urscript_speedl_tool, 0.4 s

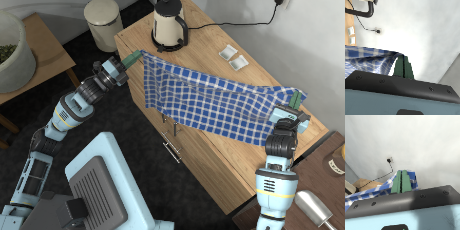R 401 932 474, 43 12 89, 90 -1 -43, 2. L -139 911 631, 76 -16 63, -13 -99 -9, 2. Camera 1767, -2 92 40, 100 2 0

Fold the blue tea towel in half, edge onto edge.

speedl(in_tool([-0.079, -0.012, 0.109, -0.09, 0.03, 0.02]), a=5) # right
rq_move(255) # right
speedl(in_tool([0.040, -0.084, 0.056, 0.02, 0.03, 0.02]), a=5) # left
rq_move(253) # left
